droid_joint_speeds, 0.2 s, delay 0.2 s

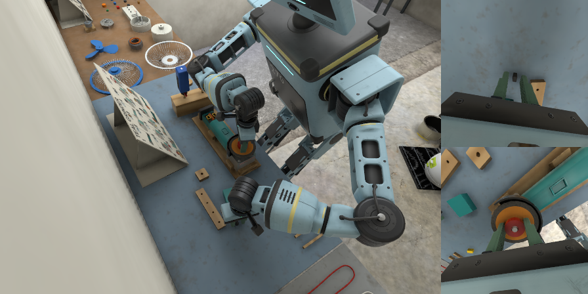R joints 91 -7 -77 102 69 -109 120, 322 111 115, 1 1 -100, -29 -96 -1, 39. L joints 94 65 -87 112 -105 79 -48, 439 336 24, 0 1 -100, 99 -11 0, 25. Torso joints 425. Base. Camera 633 588 861, -25 -54 -81, -92 39 3

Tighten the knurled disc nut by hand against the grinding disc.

[0.10, 0.01, -0.05, -0.01, 0.08, 0.07, 0.03, 0.52, 0.02, 0.00, 0.01, 0.00, 0.01, 0.01, 0.00, 0.77, -0.006, 0.000, 0.000, 0.00]
